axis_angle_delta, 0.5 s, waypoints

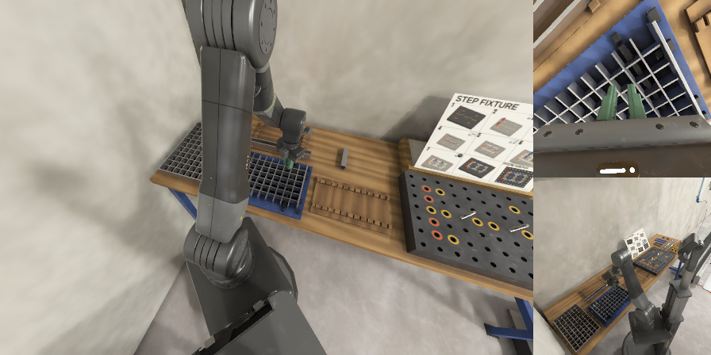R 270 -380 62, 0 0 -100, -99 -16 0, 15. Base. Head -32 54. Camera -107 -40 659, 50 -30 -81, -52 -85 0

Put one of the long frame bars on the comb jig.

position: 8.5 -1.8 -0.1; rotation: 0.00 -0.01 -1.00 33.4
base: 0.0 0.0 0.0
